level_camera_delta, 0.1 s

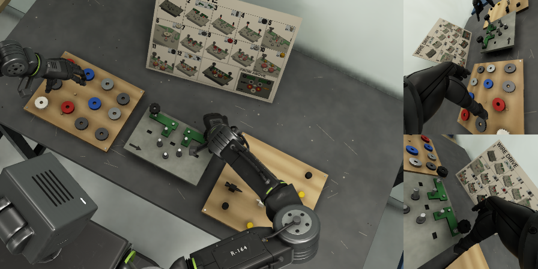R 118 1280 495, 0 100 0, -14 0 99, 59, tips 12 -10 103, 13 87 105, 5 37 63, -9 34 55, -18 33 50. L -282 1252 614, 0 100 0, -95 0 -30, 81, tips 13 10 103, 18 -89 104, 3 -90 105, -11 -90 102, -24 -88 86. Base. Camera 1396, 7 93 36, 100 -8 0

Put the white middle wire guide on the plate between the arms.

R513496486501508500483t500512501i500487501m500500500r500500500l501500499 L500500500t500500500i500500500m500500500l500500500 B500500500
